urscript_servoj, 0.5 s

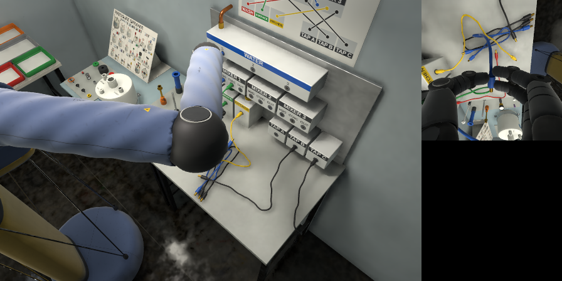R joints 90 55 -109 108 -68 -3 -31, 695 -342 1031, 1 8 -100, -99 12 0, 6, tips 0 -16 159, 15 10 160, -15 15 160. Torso joints 929. Base. Camera 254 -970 1961, 35 49 -80, 76 -64 -6
servoj([1.5779, 0.9578, -1.8988, 1.8851, -1.1916, -0.0576, -0.5444])
rq_move(245)
set_thumb([0.000, -0.016, 0.159])
set_index([0.015, 0.010, 0.160])
set_middle([-0.015, 0.015, 0.160])
set_torso([0.929])
set_base([0.000, 0.000, 0.0000])

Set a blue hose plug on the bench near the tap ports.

servoj([1.6160, 0.9484, -1.8726, 1.8104, -1.2381, -0.0047, -0.5636])
rq_move(255)
set_thumb([0.000, -0.008, 0.154])
set_index([0.015, 0.003, 0.157])
set_middle([-0.015, 0.009, 0.157])
set_base([0.000, 0.000, -0.0003])
